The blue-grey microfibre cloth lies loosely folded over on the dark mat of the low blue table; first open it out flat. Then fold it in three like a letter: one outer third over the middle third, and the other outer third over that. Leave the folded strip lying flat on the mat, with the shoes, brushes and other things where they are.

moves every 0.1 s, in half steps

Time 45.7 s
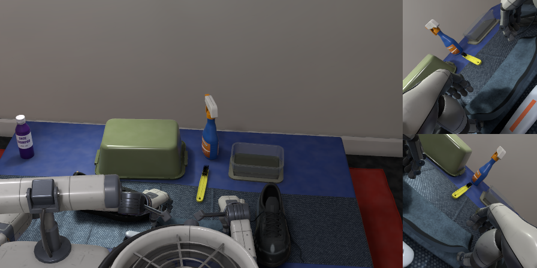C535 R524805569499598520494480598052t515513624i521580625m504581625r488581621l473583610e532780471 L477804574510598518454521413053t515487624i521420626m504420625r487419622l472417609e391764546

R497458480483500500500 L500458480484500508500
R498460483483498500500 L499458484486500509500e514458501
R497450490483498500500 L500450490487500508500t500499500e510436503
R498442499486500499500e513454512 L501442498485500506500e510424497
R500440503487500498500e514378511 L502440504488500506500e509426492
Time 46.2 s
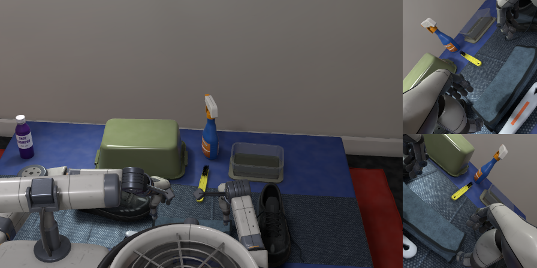C535 R523792566499600506493494600052t515513624i521580625m504581625r488581621l473583610e536767475 L477790570502600504453505412052t515487624i521419626m504420625r487419622l473417609e395750546

R502442504486500499500e510330500 L501442506489500504500e510436487
R503450502e493368502 L500454503492500504500e509460492
R495482506497500500500e494454505 Le505484496
Re499492502 L502498501
hold
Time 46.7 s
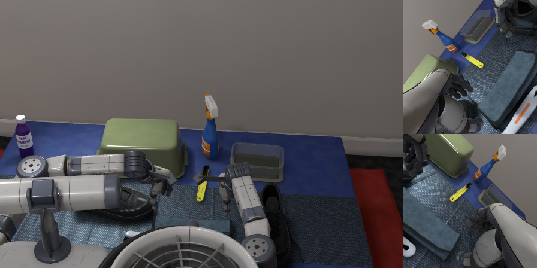C535 R523784566500600500494500600052t515513624i521580625m504581625r488581621l473583610e536742476 L477783571500600500453500412052t515487624i521419626m504420625r487419622l473417609e396740544

L500500500
hold
hold
hold
hold
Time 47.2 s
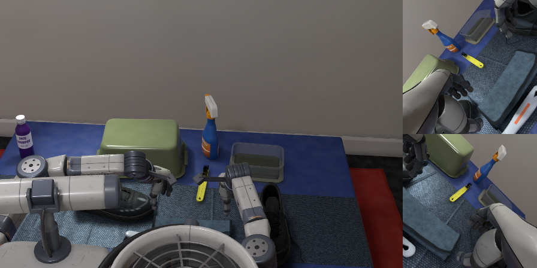C535 R523784566500600500494500600052t515513624i521580625m504581625r488581621l473583610e536742476 L477783571500600500453500412052t515487624i521419626m504420625r487419622l473417609e396740544

hold
hold
hold
hold
hold
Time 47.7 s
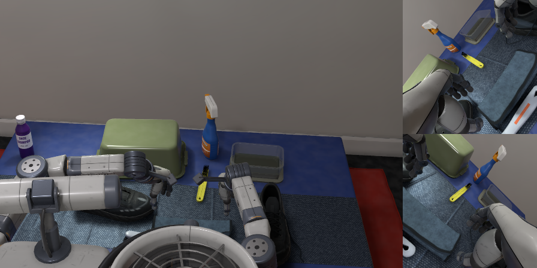C535 R523784566500600500494500600052t515513624i521580625m504581625r488581621l473583610e536742476 L477783571500600500453500412052t515487624i521419626m504420625r487419622l473417609e396740544

done
